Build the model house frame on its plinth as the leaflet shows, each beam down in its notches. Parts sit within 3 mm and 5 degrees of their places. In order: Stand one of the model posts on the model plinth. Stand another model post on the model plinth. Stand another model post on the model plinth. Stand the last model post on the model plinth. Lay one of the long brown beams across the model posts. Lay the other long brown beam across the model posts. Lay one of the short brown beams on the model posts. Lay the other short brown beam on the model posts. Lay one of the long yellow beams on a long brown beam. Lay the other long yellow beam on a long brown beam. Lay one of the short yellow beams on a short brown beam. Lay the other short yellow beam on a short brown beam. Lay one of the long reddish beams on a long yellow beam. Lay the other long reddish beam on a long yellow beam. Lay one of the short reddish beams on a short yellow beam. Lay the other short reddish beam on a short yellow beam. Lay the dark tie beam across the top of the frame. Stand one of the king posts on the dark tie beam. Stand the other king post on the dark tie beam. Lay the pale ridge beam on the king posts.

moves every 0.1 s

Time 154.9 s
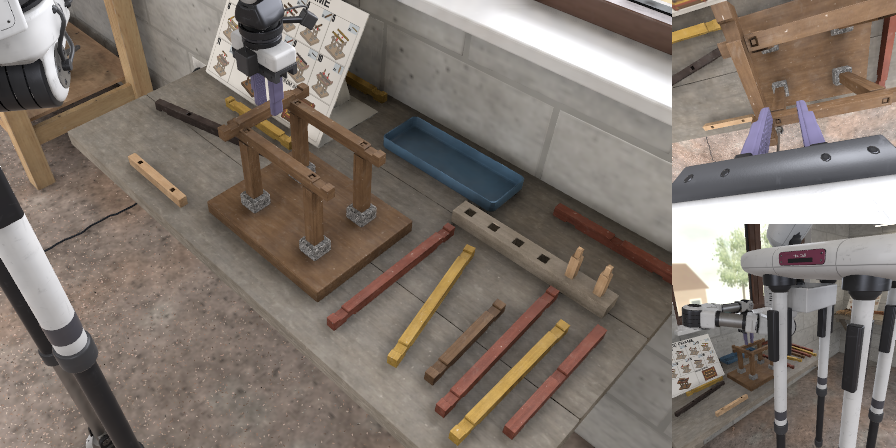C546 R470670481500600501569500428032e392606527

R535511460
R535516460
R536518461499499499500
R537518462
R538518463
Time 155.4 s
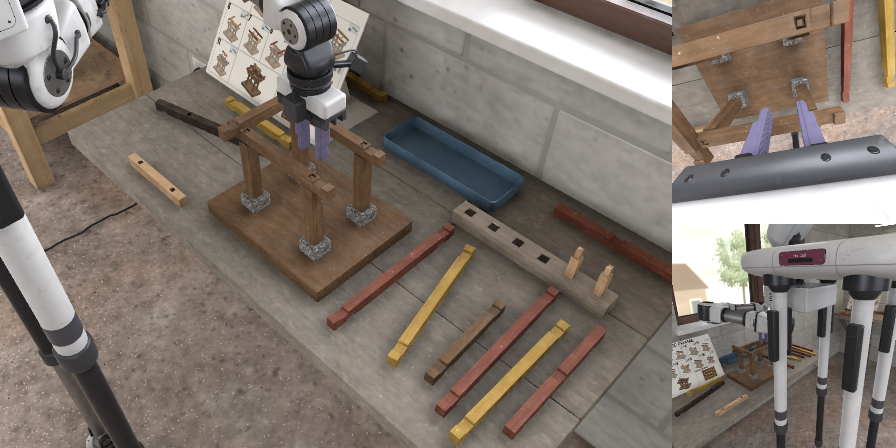C546 R489678460500600500570500428032e424610522

R537518463
R536517463500499500500
R536517462
R535517461
R535516462500500499500
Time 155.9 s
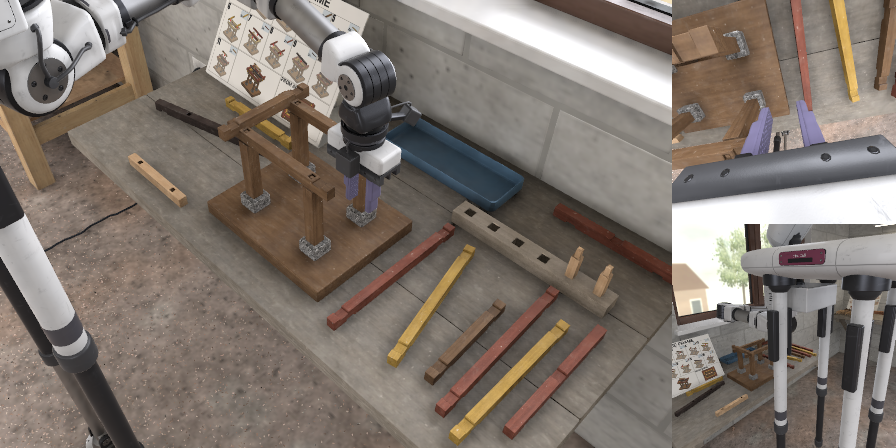C546 R507687441499600500571501429032e451616507

R535516462
R536516462
R537516462500499499500
R536517462
R536519463
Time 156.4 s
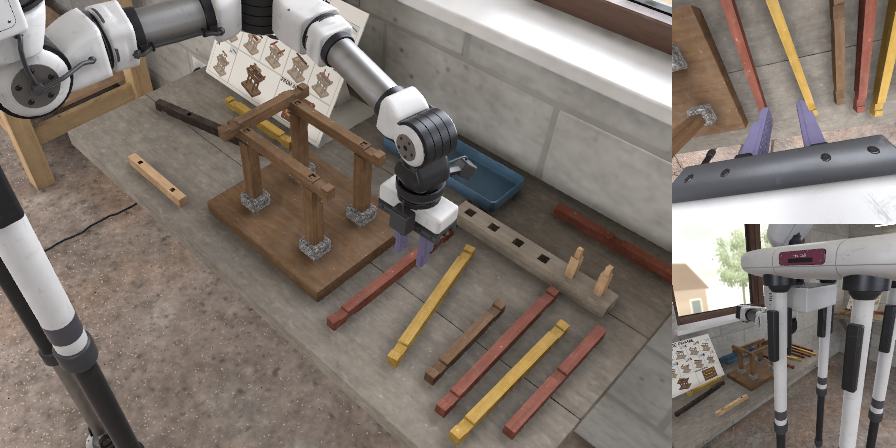C546 R528697418499600500571501430032e470622485

R537522463
R535526465
R530530469
R522531477
R512530487
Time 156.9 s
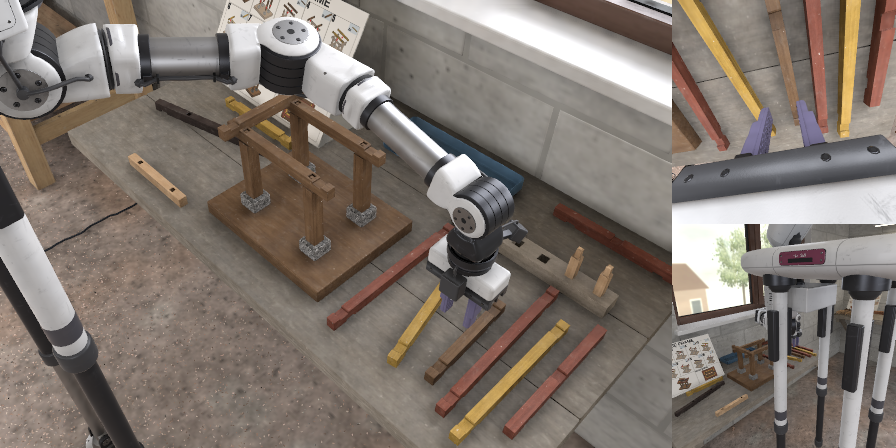C546 R544711400499600500571501430032e480632459

R505522496
R502510500
hold
hold
R501516501500499500500
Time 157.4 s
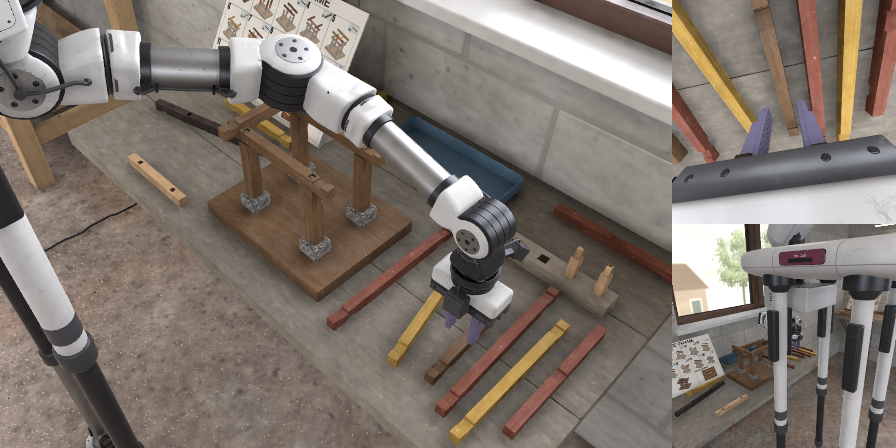C546 R546717399500600500571500430032e480635456

R502531502
R502535501
R502528501
R500516500
R500505500
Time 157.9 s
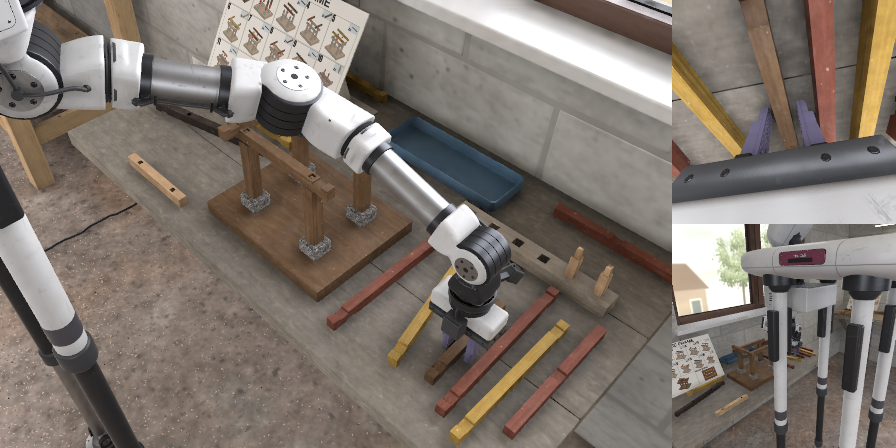C546 R546731399500600500572500430032e479643452

hold
R500500500500499499468
hold
R500500501500500500500
hold
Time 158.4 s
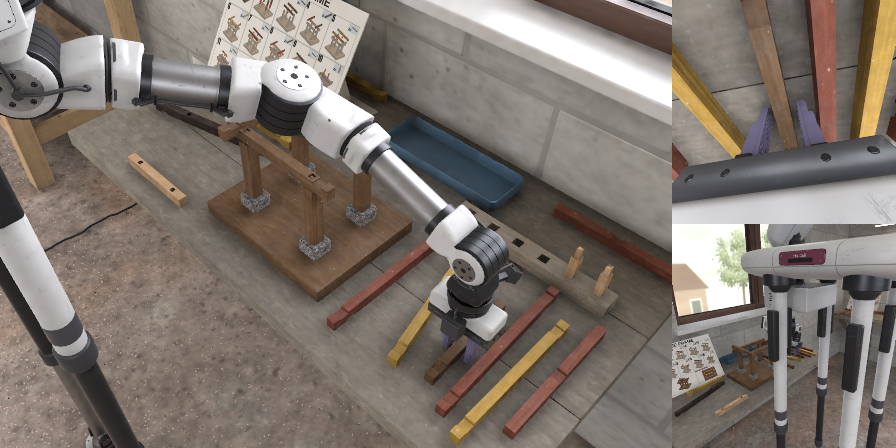C546 R546732400500600500572500431028e479643452

hold
hold
R500498500
R501491500
R501484500
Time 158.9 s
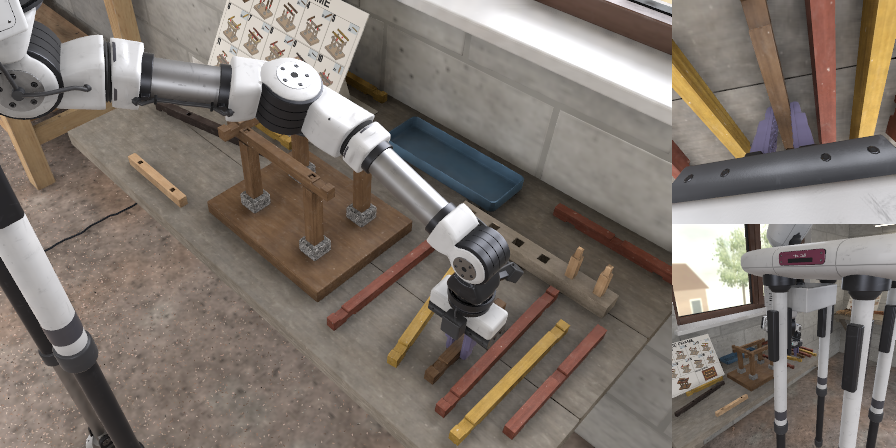C546 R546730400500600500572500431017e479642453

R500480500
R500480500
R500488500
R500496500
hold
R500500500
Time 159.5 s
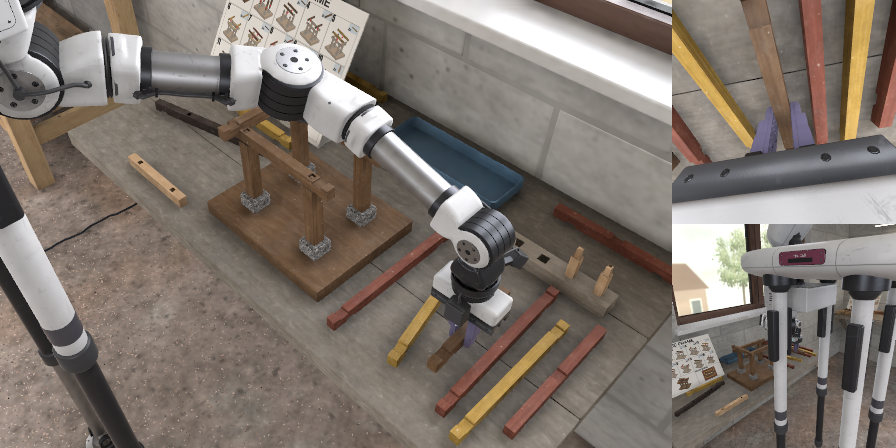C546 R546723400500600500572500431017e480638455

hold
hold
R492491509
R483482518
R477473525e489486544
R474469528500501501500
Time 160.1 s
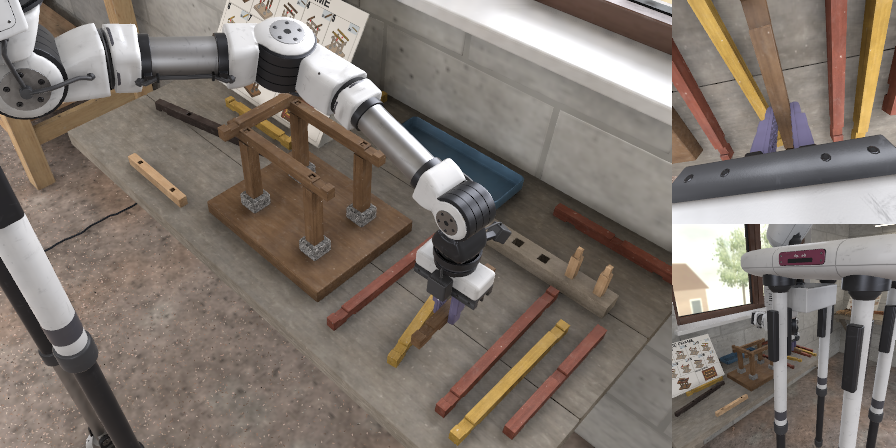C546 R539714408501600500572499431017e477634467

R473467530
R472467530
R471468531500501500500
R471468530
R470467530500501501500
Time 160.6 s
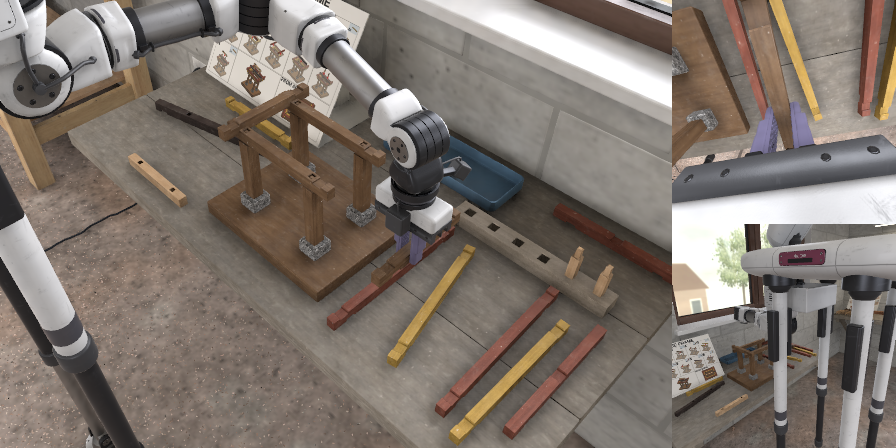C546 R524697424501600500571499430017e466623490

R470466530
R470467530
R469468530500501501500
R469468531
R470468532
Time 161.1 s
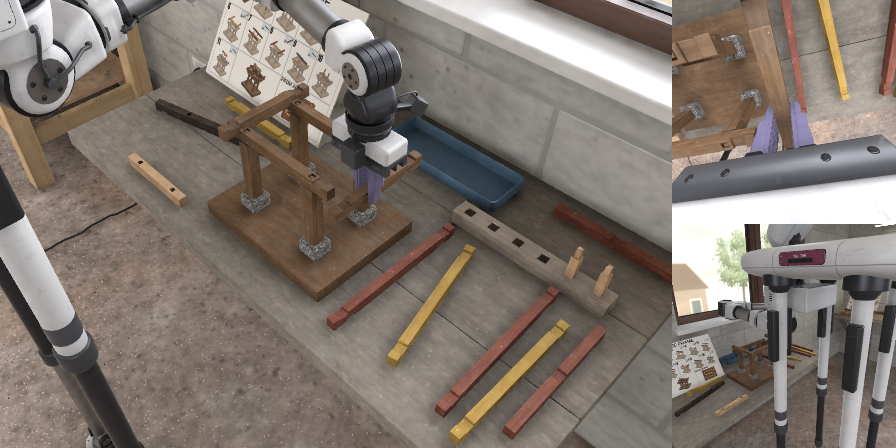C546 R507679441501600500570500429017e450612507

R470474532
R471484531500501501500
R479501523
R489515512
R496514504500500500500e496512504
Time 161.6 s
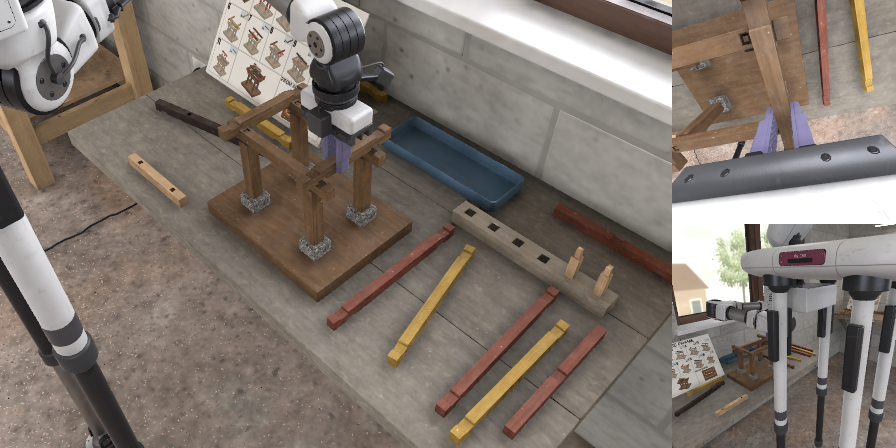C546 R497678452500600500570500428017e434609517

Re498506502
R500500500
hold
hold
R501501501
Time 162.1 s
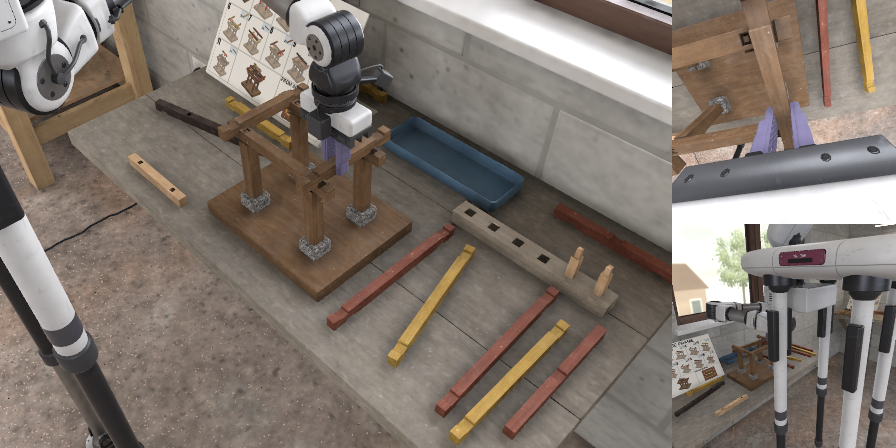C546 R497678452500600500570500428017e434611517

R502503501
R502505501
R502506500
R501507500
R500506500
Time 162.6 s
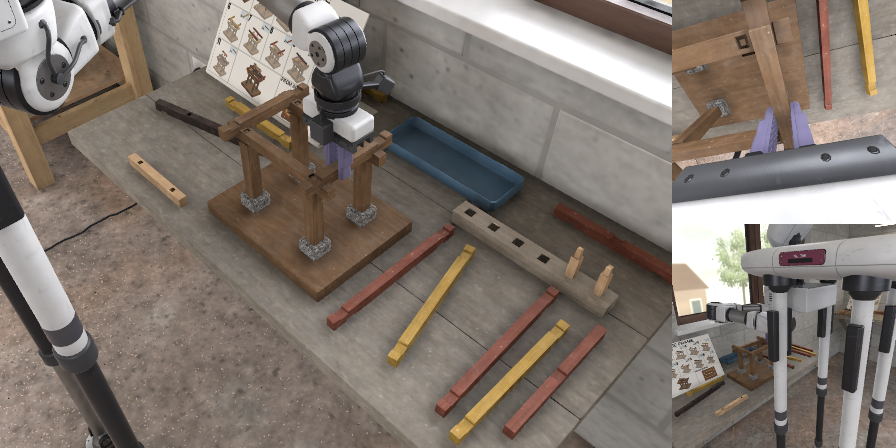C546 R497681453500600500570500428017e435612517

R499504500
hold
hold
R500501500500500500515
hold
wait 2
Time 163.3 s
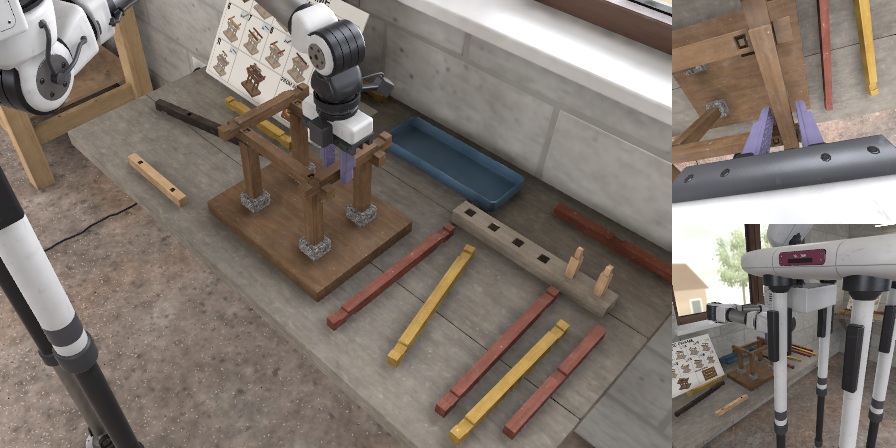C546 R497682453500600500569500428032e435612517

hold
hold
R500497500
R500485500
R503474497
R512479482500498500500
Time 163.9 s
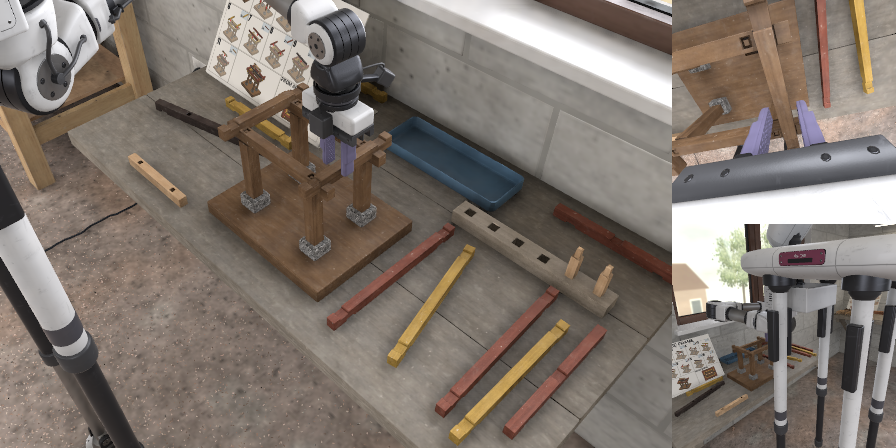C546 R498676452501600500570500428032e435609517

R522494467500496501500
R529510461500496501500
R530520461500496500500
R528525462500495499500
R527527462500495499500
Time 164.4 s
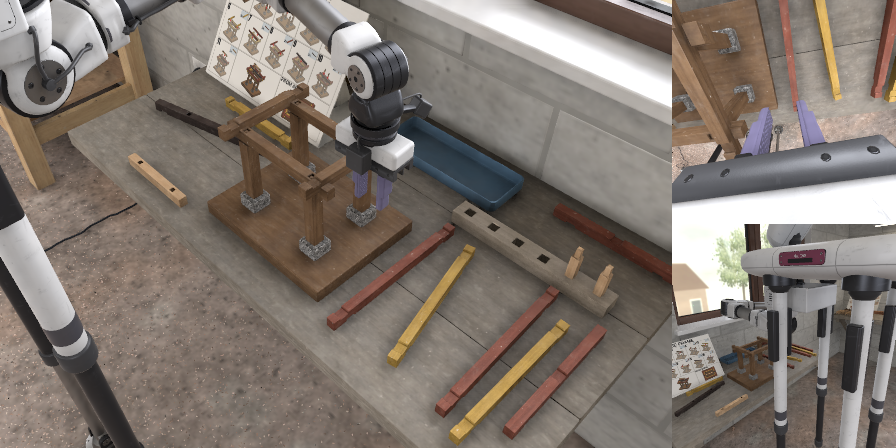C546 R512681433500600500575500434032e455612502

R527530463499495500500
R526533465500495500500
R524536468500495499500
R521539471500496499500
R517544477500496499500
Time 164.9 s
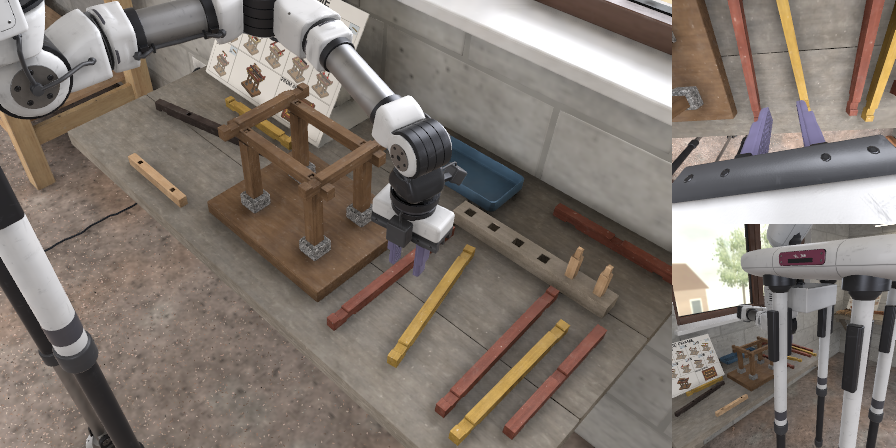C546 R525699414499600500581501441032e470623484

R513546482500496499500
R507540489499497499500
R503530495
R502517499
hold
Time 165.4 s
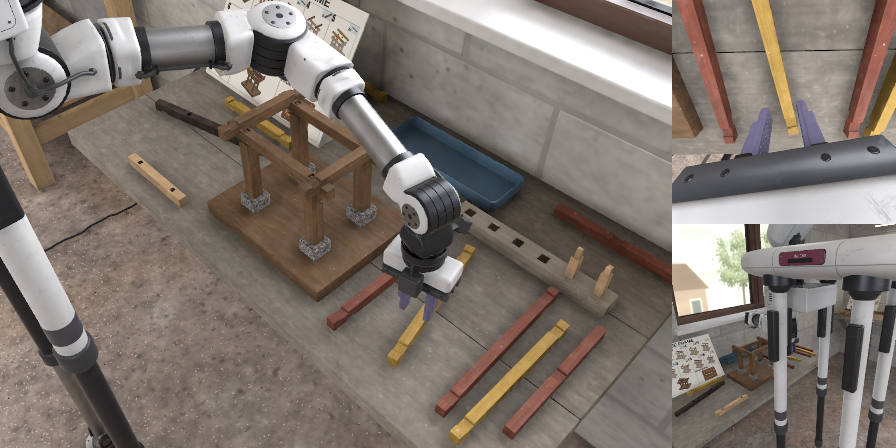C546 R529717409500600500583500444032e474633476

hold
hold
R502509503
R504518505
R506525507
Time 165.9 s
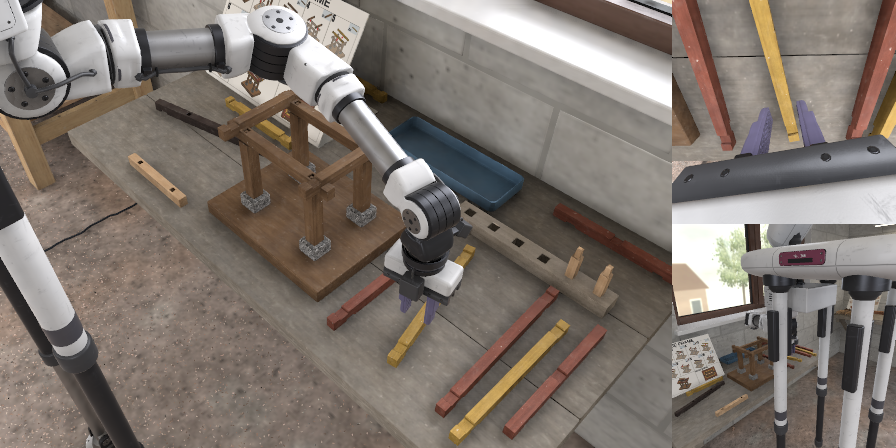C546 R530721410500600500583500444032e473635476

R507527508
R505523507
R503517504
R502508502
R501503501
